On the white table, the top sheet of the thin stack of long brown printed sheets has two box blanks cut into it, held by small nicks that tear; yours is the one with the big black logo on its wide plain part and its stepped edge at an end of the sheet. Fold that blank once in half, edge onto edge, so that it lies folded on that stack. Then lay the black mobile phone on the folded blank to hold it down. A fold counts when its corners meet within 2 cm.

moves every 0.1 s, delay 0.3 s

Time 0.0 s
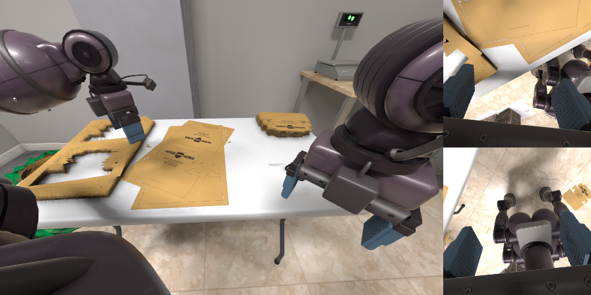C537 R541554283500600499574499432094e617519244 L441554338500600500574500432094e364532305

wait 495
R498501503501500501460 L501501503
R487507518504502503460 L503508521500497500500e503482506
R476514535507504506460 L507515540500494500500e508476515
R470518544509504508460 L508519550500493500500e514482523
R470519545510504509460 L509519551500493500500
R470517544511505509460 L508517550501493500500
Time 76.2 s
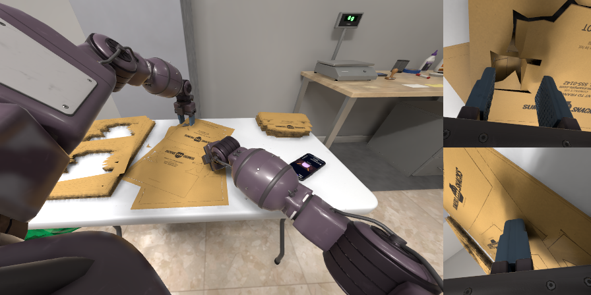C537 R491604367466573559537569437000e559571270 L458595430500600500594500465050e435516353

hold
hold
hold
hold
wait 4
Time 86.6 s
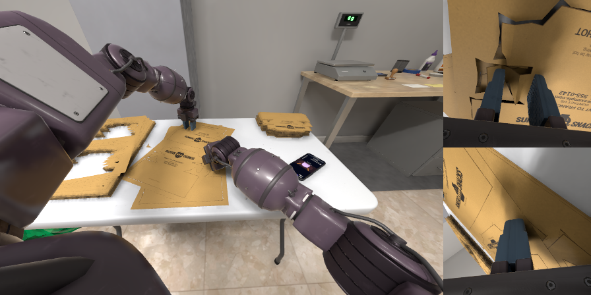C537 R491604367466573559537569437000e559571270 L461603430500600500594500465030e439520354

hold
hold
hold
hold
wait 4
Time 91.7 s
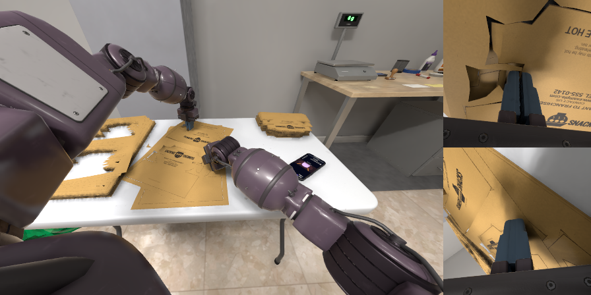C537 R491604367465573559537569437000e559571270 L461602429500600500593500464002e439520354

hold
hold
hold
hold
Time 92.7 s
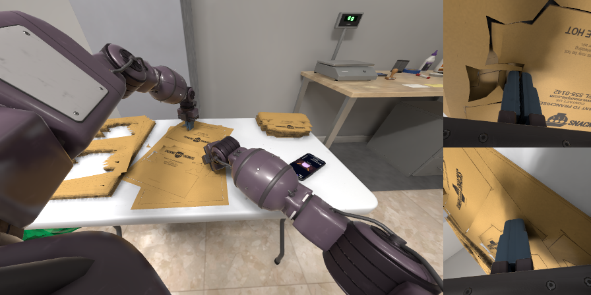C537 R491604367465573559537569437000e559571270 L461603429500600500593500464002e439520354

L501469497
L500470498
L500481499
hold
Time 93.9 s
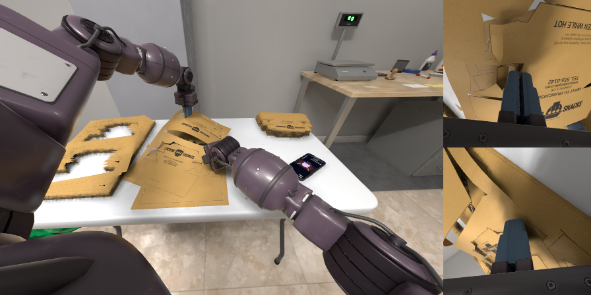C537 R491604367465573559537569437000e559571270 L462582427500600500593500464002e430509351

hold
hold
hold
hold
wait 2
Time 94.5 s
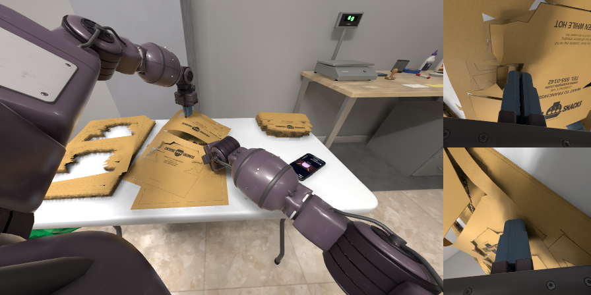C537 R491604367465573559537569437000e559571270 L462582427500600500593500464002e430509351

hold
hold
hold
hold
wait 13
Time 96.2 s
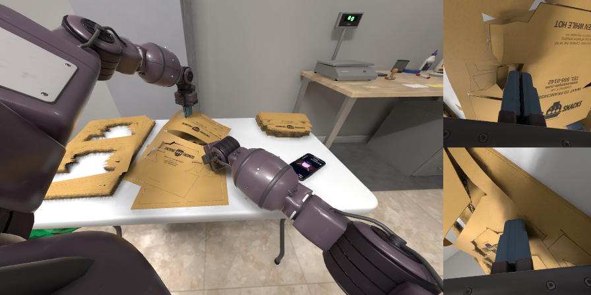C537 R491604367465573559537569437000e559571270 L462582427500600500593500464002e430509351

hold
hold
hold
hold
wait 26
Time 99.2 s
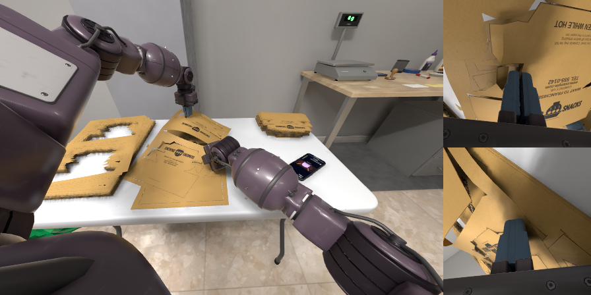C537 R491604367466573559537569437000e559571270 L462582427500600500593500464002e430509351

hold
hold
hold
hold
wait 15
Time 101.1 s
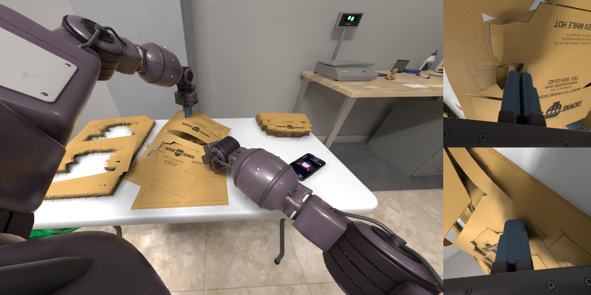C537 R491604367466573559537569437000e559571270 L462582427500600500593500464002e430509351

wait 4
L500498500
L499481501
L498464502
L498455502
L499455502
L498455503501500500500
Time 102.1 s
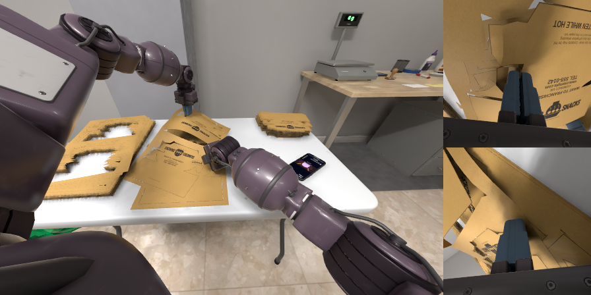C537 R491604367465573559537569437000e559571270 L462578427500600500593500464002e429507351

L496455505502499499500
L494455508505499498500
L493455511508500497500
L492456513509500497500
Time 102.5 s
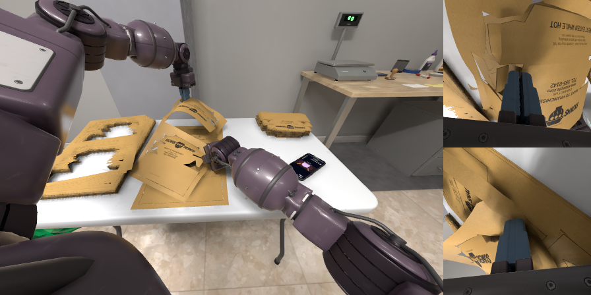C537 R491604367465573559537569437000e559571270 L461559428500600501593500464002e426502349

L491457514510500497500
L491458515511500496500
L489458517513500495500
L489459518514500495500
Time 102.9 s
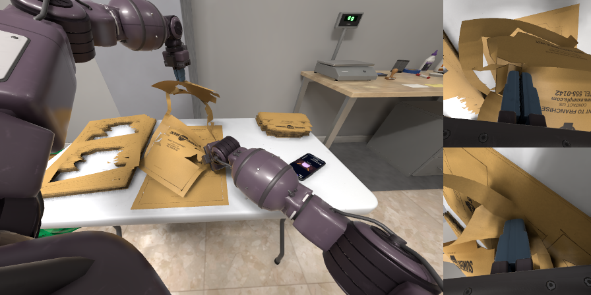C537 R491604367465573559537569437000e559571270 L458539431504599510593500464002e423499347

L492462518514500495500
L498468517513500495500
L503473516513500495500
L507476515513500496500
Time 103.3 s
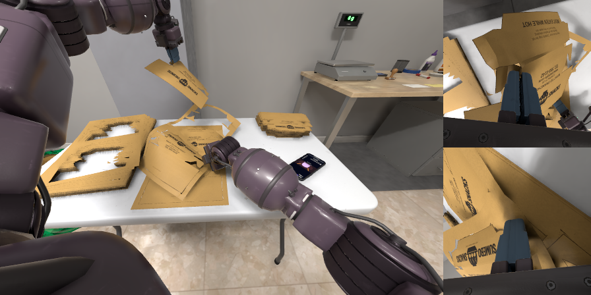C537 R491604367465573559537569437000e559571270 L453520438511595528593500464002e421496345

L509477515513500495500
L510477514513500495500
L509479513513500495500
L505487508508500497500
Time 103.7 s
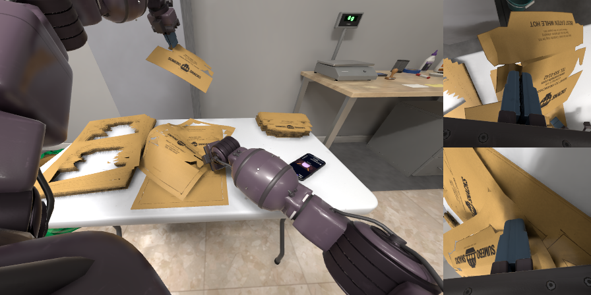C537 R491604367466573560537569437000e559571270 L454508444518587546593500464002e421494344

L502497504
hold
hold
hold
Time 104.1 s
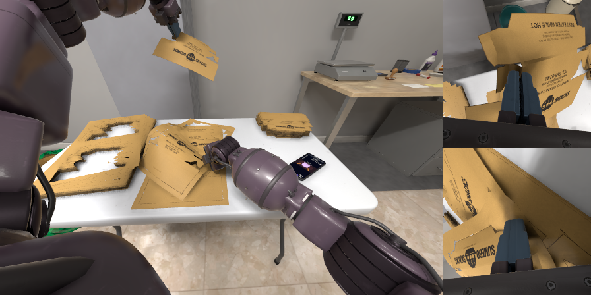C537 R491604367466573560537569437000e559571270 L457499449523577560593500464002e421493344

hold
L499502501
hold
hold
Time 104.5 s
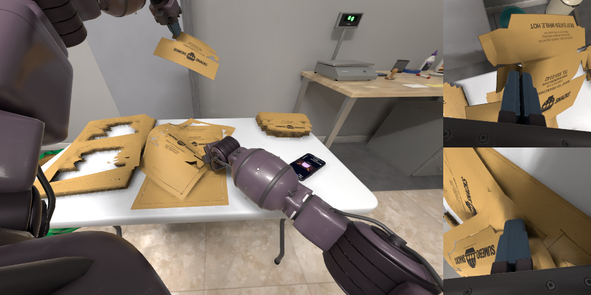C537 R491604367466573560537569437000e559571270 L457499449523577560593500464002e422493344

hold
hold
hold
hold
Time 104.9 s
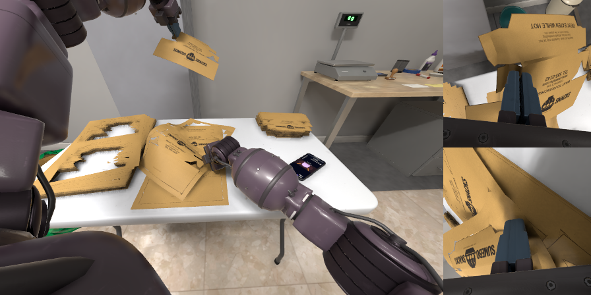C537 R491604367466573559537569437000e559571270 L457499449523577560593500464002e422493344

hold
L511521494495500502500
L523540487490500503500
L528548484488500504500
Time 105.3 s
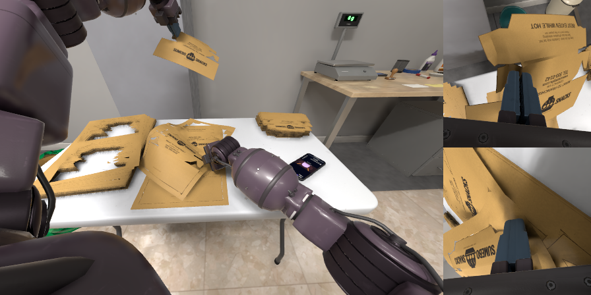C537 R491604367466573559537569437000e559571270 L457499449523577560593500464002e422493344

L527546484488500504500
L526546484487500505500e510506505
L527546484487500505500
L527546484487500504500
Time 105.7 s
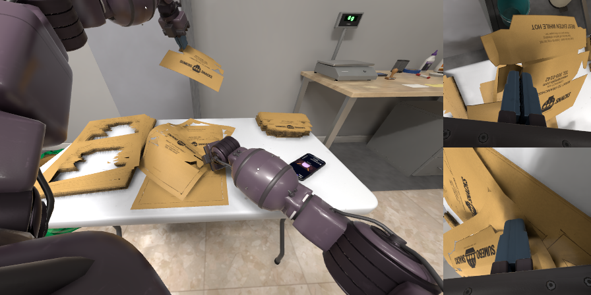C537 R491604367465573559537569437000e559571270 L463510446520583553593500464002e421494344

L527545483488500504500
L526546483488500505500
L526546484488500505500
L527545484487500504500
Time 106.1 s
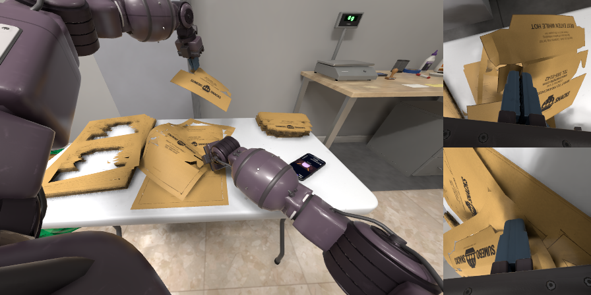C537 R491604367466573559537569437000e559571270 L476532437513593534593500465002e427496347

L526545484487500504500
L525545485488500504500
L523544486489500504500
L516543490492501503500
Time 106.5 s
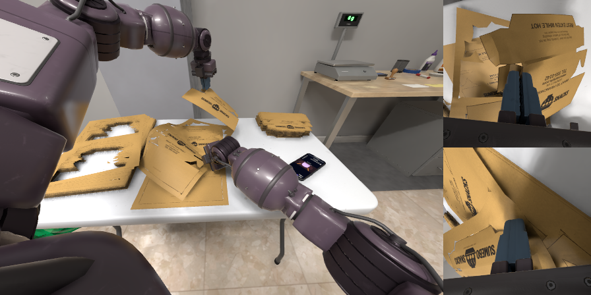C537 R491604367466573559537569437000e559571270 L488552430506598517594500465002e438499350

L508543495496500501500
L502542499499500500500
R500506500 L500541501
L498537502
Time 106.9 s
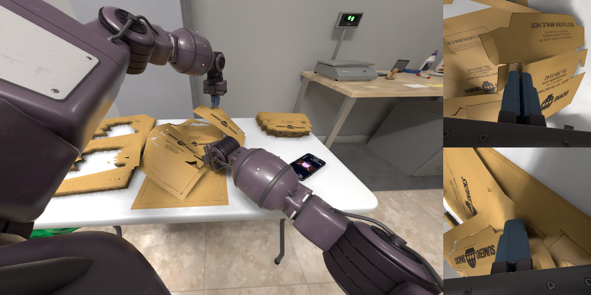C537 R491604367465573560537569437000e559571270 L497571424500600501593500464002e451506352

L497532502
L497527501
L496525502
L496523502
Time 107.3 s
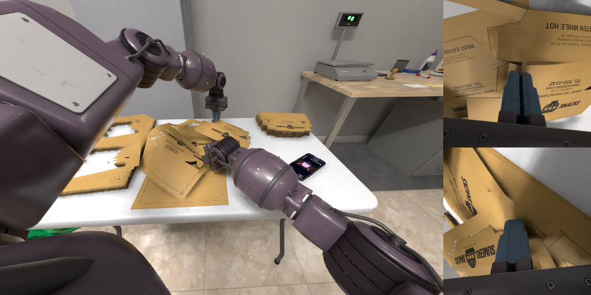C537 R491604367466573560537569437000e559571270 L497588424500600500593500464002e455514353

L497522501
L498514501
hold
hold
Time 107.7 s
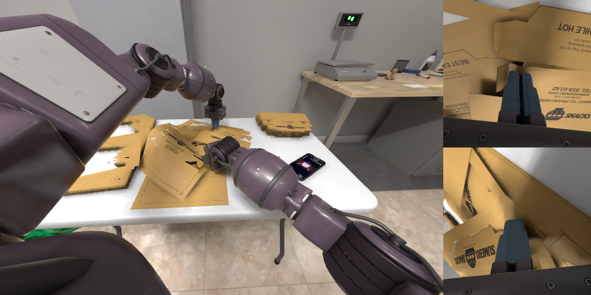C537 R491604367466573560537569437000e559571270 L496599424500600500593500464002e457521354

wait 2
L501501501500500500514
hold
L502501500
L502501499
L502500500
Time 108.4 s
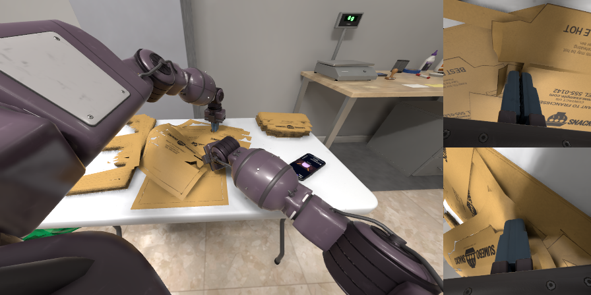C537 R491604367466573560537569437000e559571270 L496602425500600500593500464002e457523354

L501497501
L500493500
L500488500500500500508
L500480501
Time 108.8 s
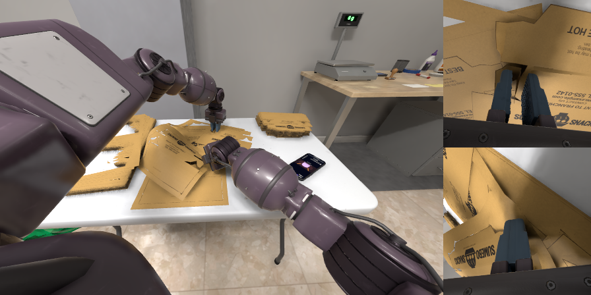C537 R491604367466573560537569437000e559571270 L496602424500600501593500464016e458523354

L500476501
L500485500
L500496500
hold
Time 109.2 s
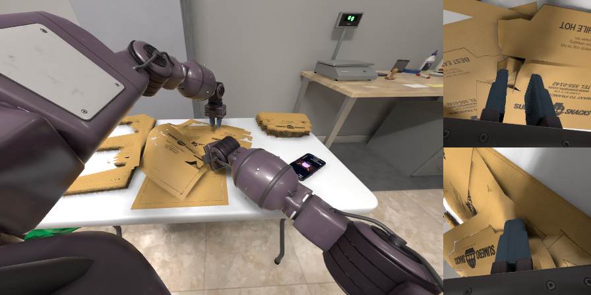C537 R491604367466573560537569437000e559571270 L496596424500600501593500464024e456519354

hold
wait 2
L487483495499502500536
L474465489499504500500
L468457485500505500500
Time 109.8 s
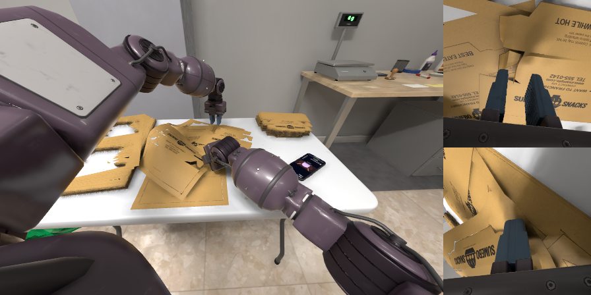C537 R491604367466573560537569437000e559571270 L496592424500600501593500464024e455516354

L470461483500505500540
L467470481499507500540
L463478477499509500540
L460487473499512500500
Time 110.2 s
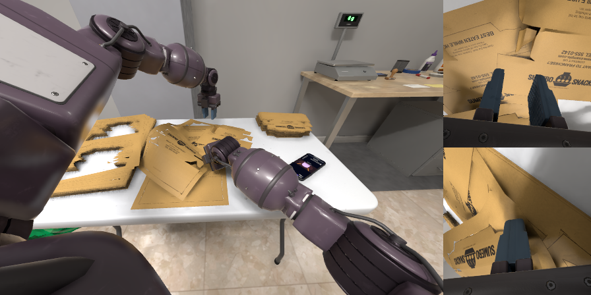C537 R492604367466573560537569437000e559571270 L488580420500600501592500460039e441507352

L458493470500513500500
L456497468500514500500
L457497467499514500500e443528474
L457497467499514501500
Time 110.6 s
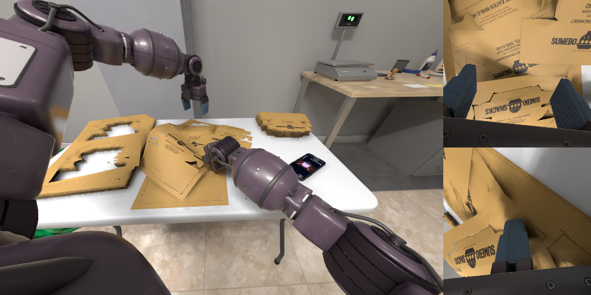C537 R491604367466573560537569437000e559571270 L472569410500600500585500448093e417504346

L456497468500514501500
L456497468500514500500
L456498467499513500500e461526464
L457499467499514501500e466520463
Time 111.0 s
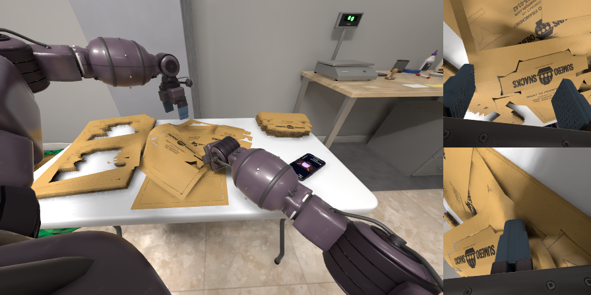C537 R491604367466573560537569437000e559571270 L453568397500600500573500432093e391516335

L458500467499514501500e469518461
L460504466499513500500e472519459
L461507465500512500500e474517456
L463511464500511501500
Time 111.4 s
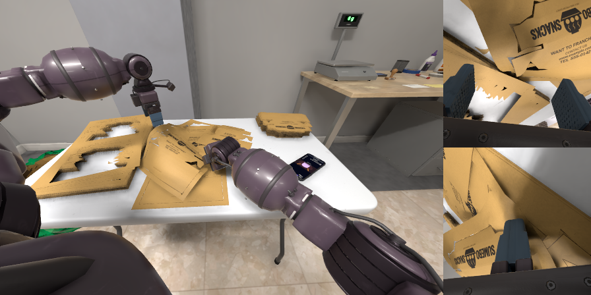C537 R492605367466573559537569437000e559571270 L437567384501600501560500420093e374528320

L466514463499510500500
L468517463499510500500
L469519462500510500500
L470520462500509500500
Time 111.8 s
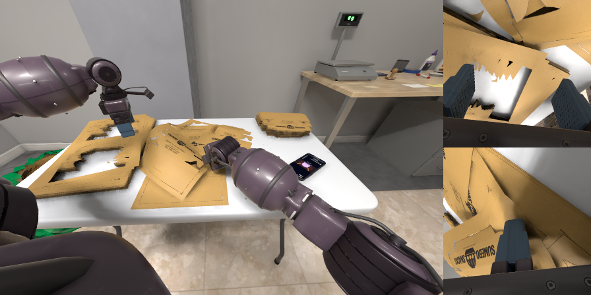C537 R491604367466573560537569437000e559571270 L418569367500600501542501409093e362535301

L470520462499509501500
L470520462499509501500
L472518464500509500500
L483512478
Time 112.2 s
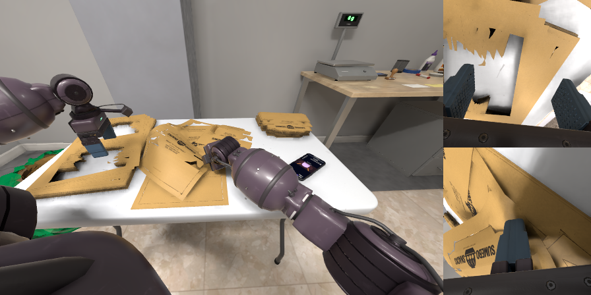C537 R491604367466573560537569437000e559571270 L405577351501600501528501404093e356541279

L494504493
L500501501
R501506500 L500500501499500500500
hold
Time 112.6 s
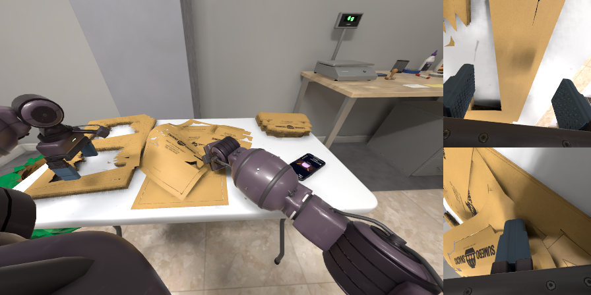C537 R491604367466573560537569437000e559571271 L394584337500600501517501401093e354543259

R500506500
hold
hold
hold
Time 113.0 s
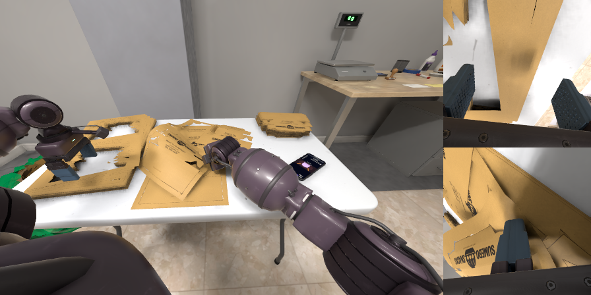C537 R491604367466573560537569437000e559571270 L393584337500600500517500401093e354542259

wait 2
L498517499
L495533498
L495534499
L497526500
L499520500
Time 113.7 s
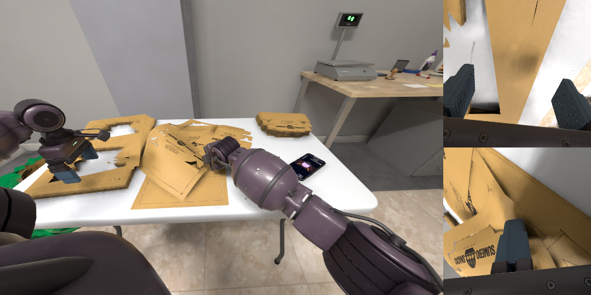C537 R491604367466573560537569437000e559571270 L393589336500600500517500401093e354543259

L499517500
L500516500
L500515499
L500509495
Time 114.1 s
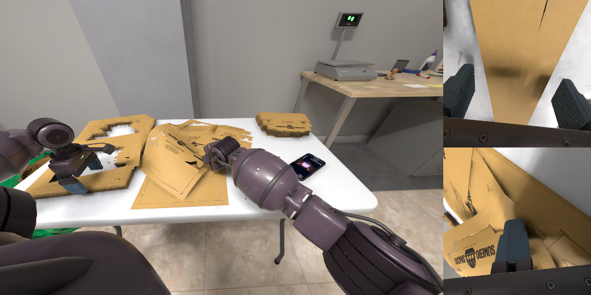C537 R491604367466573560537569437000e559571270 L392600336500600500517500401093e355548257

L499503490e502503489
L499500487
L500501487
L500501487
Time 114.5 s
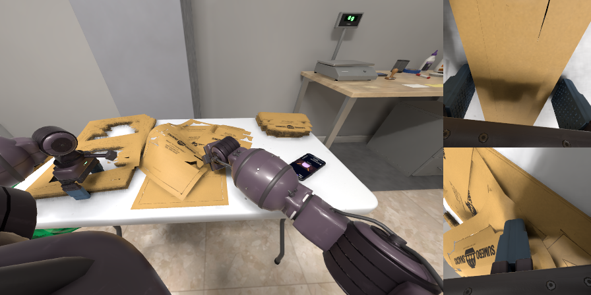C537 R491604367466573560537569437000e559571270 L392604334500600500517500401093e356551256

L499500488
L499500493
hold
hold
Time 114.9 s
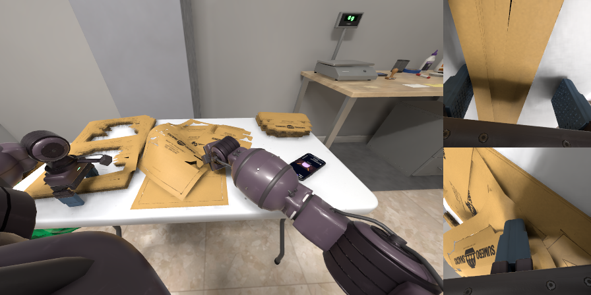C537 R491604367466573560537569437000e559571270 L391604329500600500517500401093e356550250

L500501500500500500487
hold
hold
hold
hold
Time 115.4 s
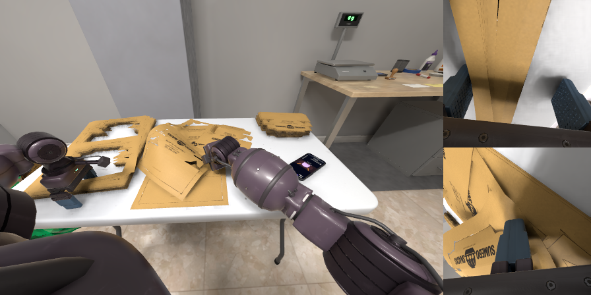C537 R491604367466573560537569437000e559571270 L391604327500600500517500401093e357550247

hold
L500500501500500500485
hold
hold
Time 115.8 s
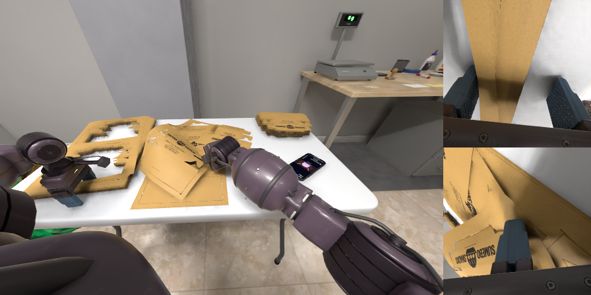C537 R491604367466573560537569437000e559571270 L391604327500600500517500401080e357550247

hold
L500501500499500500486
hold
hold
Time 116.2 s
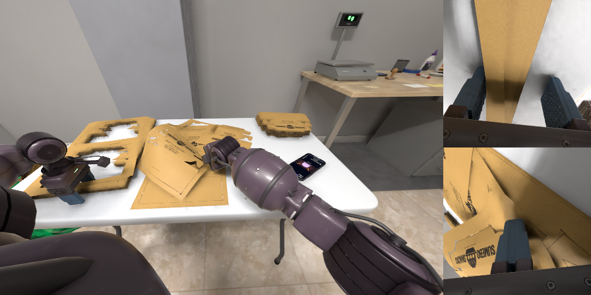C537 R491604367466573560537569437000e559571270 L391604327500600501517501401065e357550247

hold
L500500501500500500486
hold
hold
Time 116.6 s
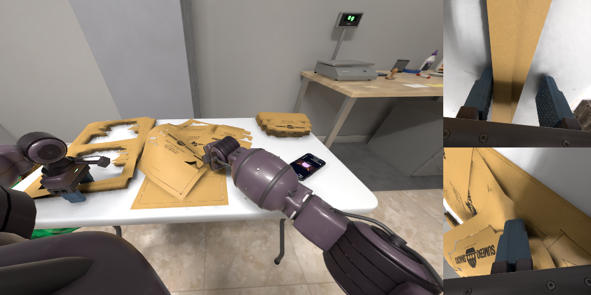C537 R491604367466573560537569437000e559571270 L391604327500600500517500401051e357550248

hold
L501501500500500500488
hold
hold
L500500501500500500489
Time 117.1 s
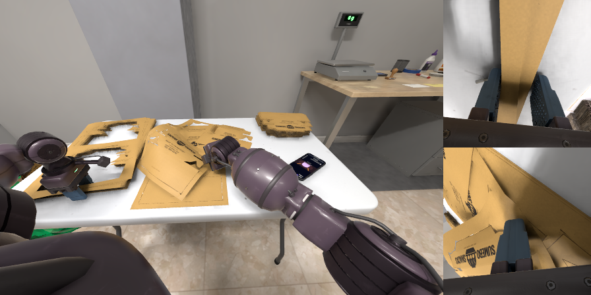C537 R491604367466573560537569437000e559571270 L391604327500600500517500401037e356550248

hold
hold
hold
L500501500500500500496
